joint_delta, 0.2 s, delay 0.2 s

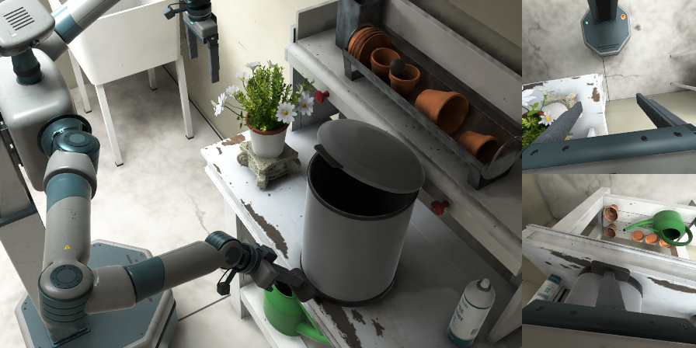R joints 73 114 -86 119 -113 37 -162, 432 -695 51, 66 -18 -73, 7 98 -18, 0. L joints 112 10 -81 92 -67 101 -94, 519 -42 260, 0 0 -100, 0 100 0, 128. Torso joints 658. Camera -55 -1361 1280, 35 60 -72, 86 -51 0

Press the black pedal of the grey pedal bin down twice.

R493486470489479481515501 L501498500496500501498500 T499
